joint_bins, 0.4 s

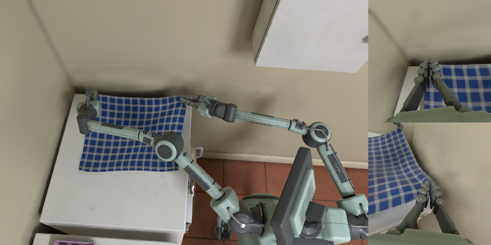R joints 98 -19 -89 63 -121 39 37, 582 435 957, 49 74 -46, 86 -49 12, 2. L joints 125 45 115 43 98 64 92, 574 839 958, 85 16 -50, 18 -98 0, 2. Torso joints 248. Camera -124 434 2070, 47 0 -88, 6 -100 3

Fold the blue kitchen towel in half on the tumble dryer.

155 134 137 144 106 127 138 0 168 123 117 143 141 134 112 1 127
